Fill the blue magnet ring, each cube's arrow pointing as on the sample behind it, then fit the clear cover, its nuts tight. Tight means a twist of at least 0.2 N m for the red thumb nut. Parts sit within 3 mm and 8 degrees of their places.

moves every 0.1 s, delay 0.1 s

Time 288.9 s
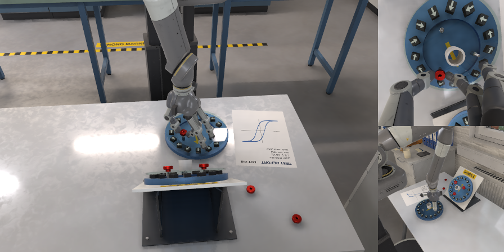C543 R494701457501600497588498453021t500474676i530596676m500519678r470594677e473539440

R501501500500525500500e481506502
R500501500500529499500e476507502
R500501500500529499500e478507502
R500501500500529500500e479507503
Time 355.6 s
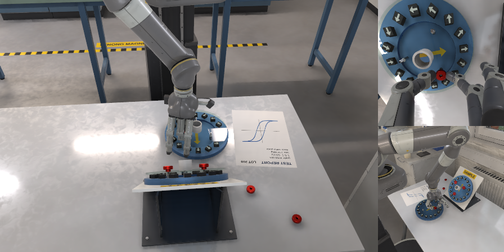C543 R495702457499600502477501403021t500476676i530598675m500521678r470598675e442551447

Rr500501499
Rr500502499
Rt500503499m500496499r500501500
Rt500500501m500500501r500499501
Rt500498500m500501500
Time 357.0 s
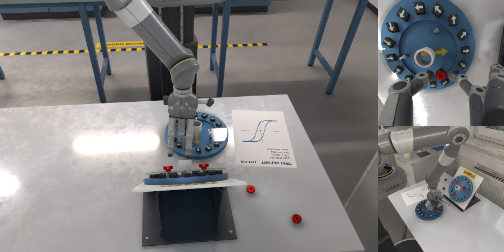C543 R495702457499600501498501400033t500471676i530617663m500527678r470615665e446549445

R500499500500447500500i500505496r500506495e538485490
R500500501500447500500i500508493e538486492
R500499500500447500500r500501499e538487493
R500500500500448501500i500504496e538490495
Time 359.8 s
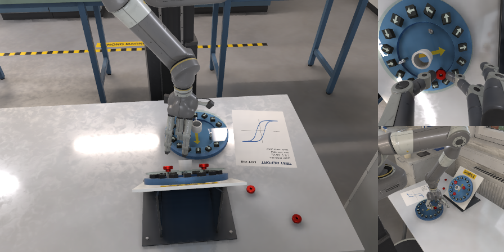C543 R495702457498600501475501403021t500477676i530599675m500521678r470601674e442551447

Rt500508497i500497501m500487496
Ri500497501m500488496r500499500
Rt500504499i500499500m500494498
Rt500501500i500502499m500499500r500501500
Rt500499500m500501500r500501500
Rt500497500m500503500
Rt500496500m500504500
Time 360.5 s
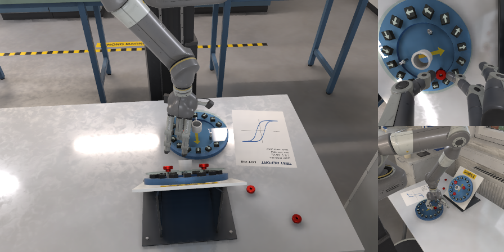C543 R495702457499600501475501403023t500476676i530597675m500522678r470601674e441551447

hold
Rt500497500i500504498r500503498
Ri500515492r500513492
Ri500519488m500501500r500514491
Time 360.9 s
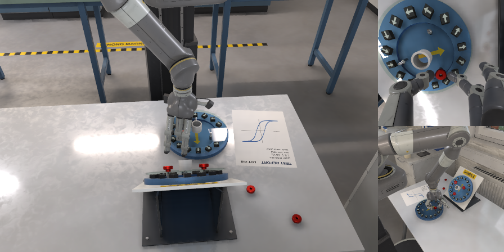C543 R495702457499600501475501403030t500472676i530598675m500526678r470600674e441551447

Ri500518488m500501500r500514490
R500500500500488500500i500514490r500511491e507496497
R500500500500466500500i500509493m500501500r500511491e521489492
R501500500500452501500i500506495e531485488
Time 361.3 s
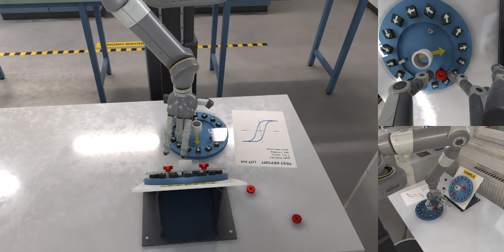C543 R495702457499600501482501402032t500471676i530619662m500527678r470616664e442550447

R501500500500447501500r500505496e536484488
R500500500500446500500e538484490
R500500500501447500500e538486491
R500500499500448501500t500499500e539488493
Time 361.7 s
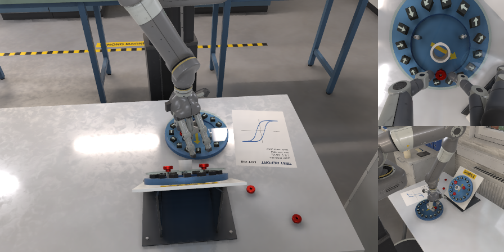C543 R494702458498600500557501418033t500471676i530624657m500527678r470624657e457544442

R500500500500448501500e538490494
R499500501500459500500e529493497
R499501500500481500500e514497498
R499500500e504499500
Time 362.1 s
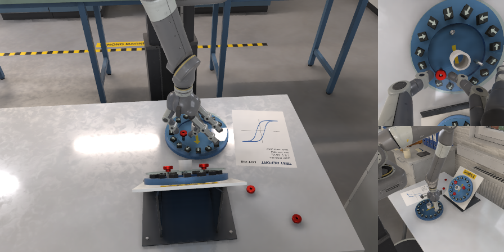C543 R494702458499600498598501478033t500471676i530624657m500527678r470625657e471540440

hold
hold
Rt500505500m500495500
hold
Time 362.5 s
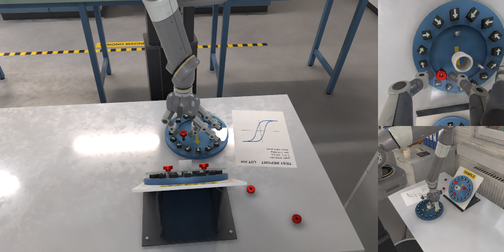C543 R493702458499600498598501481033t500471676i530624657m500527678r470625657e472539440

Rt500505500
Rt500502499m500497499
Rt500508497i500496504m500486495r500495504
Rt500514495i500493506m500477491r500493506
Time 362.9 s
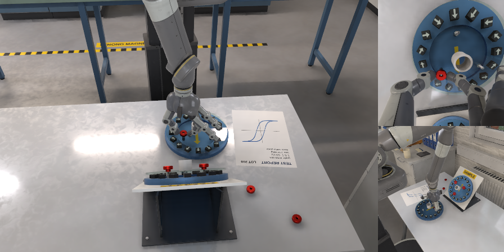C543 R494702458499600498598501481025t500475676i530624657m500523678r470625657e472539440

R500500500500509500500t500517494i500493506m500474489r500493506
R499499500500527500500i500492506r500492506
R499499500500539500500i500492506m500475490r500492506e471506503
R499499500500543500500t500515495i500492506m500476491r500492506e467509505
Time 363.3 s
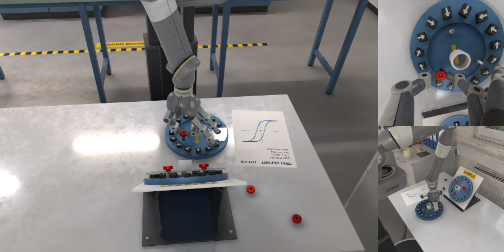C543 R494702458498600499593501463020t500477675i530617663m500521677r470617663e470540440

R500499500500543500500t500514495i500492505m500478491r500492505e467510506
R500499501500543500500t500513496i500492505m500479492r500492505
R500500501500543500500t500512495i500494504m500480492r500492505
R500500501500542499500t500512496i500493504m500481493r500492505e468513510
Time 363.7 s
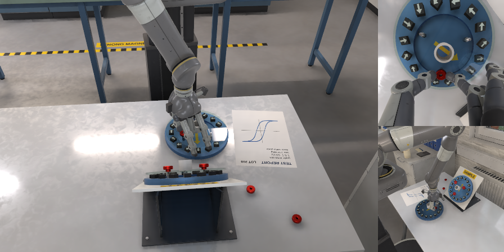C543 R494702458498600500551501414021t500477675i530607670m500521677r470607670e456544442

R502500501500542499500t500511496m500482493e467515511
R503499501500543500500i500498501m500483494r500497502e471516510
R501500501500533500500t500510496i500498501r500499500e479512508
R501500501499515499500i500498501m500483494
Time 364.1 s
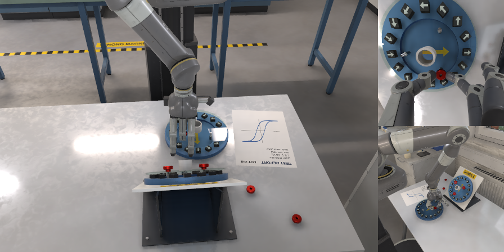C543 R495702457498600502488501401021t500477675i530601674m500521678r470600675e443550446

Rt500510497
R501500500500500500500r500498501
hold
Ri500498500r500497501
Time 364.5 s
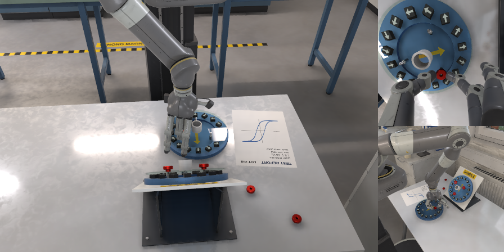C543 R495702457499600501474501403021t500477675i530599675m500521678r470599675e440552448

Rt500505498i500499500m500491497r500499500
Rt500500499i500501500m500499500r500502499
Rt500498500m500501500
Rt500497500m500503500
Rt500496500m500503500
Rm500503500
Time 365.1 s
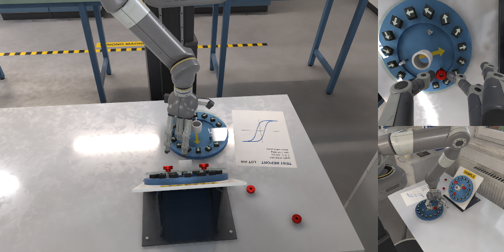C543 R495702457499600501474501403026t500475675i530600675m500524678r470599675e440552448

Ri500501499r500501499
Rt500498500i500512493r500513492
R500500500500488500500i500518488m500501500r500516490
R500500500500466500500i500518488r500518488e521489492
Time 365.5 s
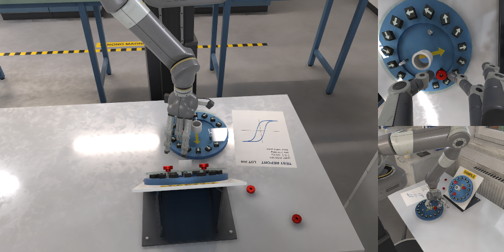C543 R495702457499600501477501403031t500472675i530606671m500526678r470605671e440552448

R500500500500451500500i500510492r500514490e530485489
R500500499500447500500t500499501i500508494r500510492e535484489
R500500499500447500500r500506495e537485490
R500500499500447501500i500505496e539486491
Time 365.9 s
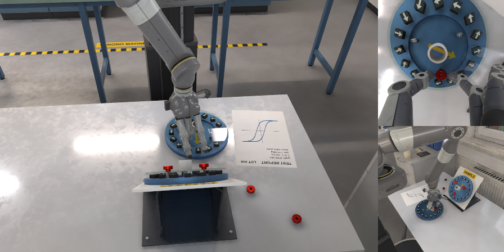C543 R495702458498600500548500412033t500471676i530618663m500527678r470622659e452546443

R500500499500447501500i500505495e539487492
R500500500501448500500r500501499e539489494
R500500500500460500500i500503497e530492496
R500500500500481500500i500505496e515497498
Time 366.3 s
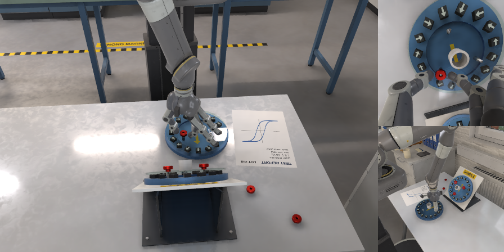C543 R494702457499600499596501473033t500470676i530620661m500527678r470624657e468540440

Re504499500
hold
Ri500501499
Rt500506500m500495500
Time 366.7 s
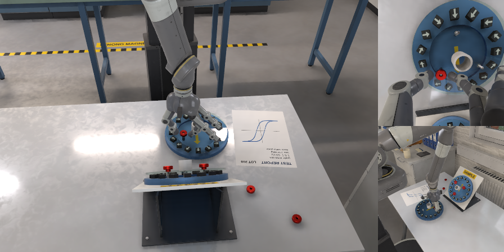C543 R494702457499600499598501482033t500470676i530625657m500527678r470625657e472539440

hold
Rt500506500m500495500
Rt500504499i500499501m500495499r500499501
Rt500508497i500496504m500488496r500494505
Rt500512495i500493506m500482493r500493506
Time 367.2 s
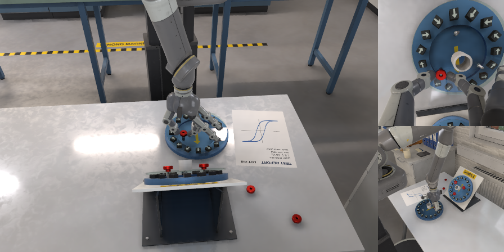C543 R494702457499600499598501481024t500475676i530625657m500523678r470624657e472539440

R500500500500510500500t500511496i500492507m500485494r500492506
R500500500500527500500i500490508m500485495r500492506e482505502
R500500500500539500500i500492506r500492506e472508503
R500500500500542500500t500511497m500485495r500492505e469509505
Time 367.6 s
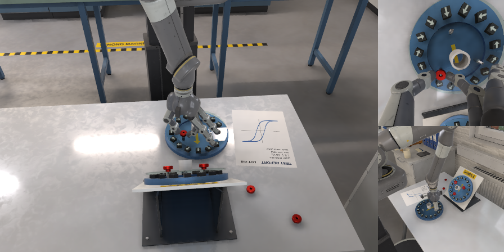C543 R494702457498600499593501463021t500476676i530616665m500521677r470616664e469540440

R500500500500542500500i500496503r500492505e468510506
R502499502500543500500i500497502r500492505e468511507
R501499501500543500500t500510497m500486495r500492505e468513508
R500499500500542499500t500509497m500488496r500492505e469512509
